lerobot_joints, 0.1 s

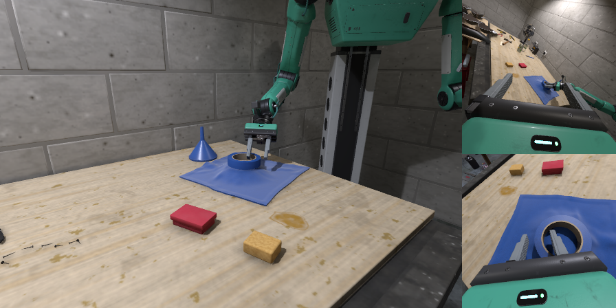R joints -36 4 18 111 -150 28 -20, 360 -400 62, 77 -7 -63, -10 -99 -1, 46. L joints -4 12 1 111 94 -75 133, 473 116 307, 23 -97 -7, -88 -24 40, 110. Torso joints 636. Camera 1143 -364 323, -94 -15 -31, -15 99 -1
{"right_j1.pos": -35.5, "right_j2.pos": 4.3, "right_j3.pos": 17.7, "right_j4.pos": 110.9, "right_j5.pos": -149.9, "right_j6.pos": 28.1, "right_j7.pos": -19.8, "right_grip.pos": 42, "left_j1.pos": -3.8, "left_j2.pos": 12.2, "left_j3.pos": 1.2, "left_j4.pos": 110.9, "left_j5.pos": 93.8, "left_j6.pos": -75.1, "left_j7.pos": 132.5, "left_grip.pos": 100, "t1.pos": 636.3}

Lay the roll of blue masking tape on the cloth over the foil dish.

{"right_j1.pos": -37.1, "right_j2.pos": 3.1, "right_j3.pos": 19.1, "right_j4.pos": 115.3, "right_j5.pos": -150.6, "right_j6.pos": 30.9, "right_j7.pos": -18.9, "right_grip.pos": 42, "left_j1.pos": -3.8, "left_j2.pos": 12.2, "left_j3.pos": 1.2, "left_j4.pos": 110.9, "left_j5.pos": 93.7, "left_j6.pos": -75.1, "left_j7.pos": 132.5, "left_grip.pos": 100, "t1.pos": 636.4}
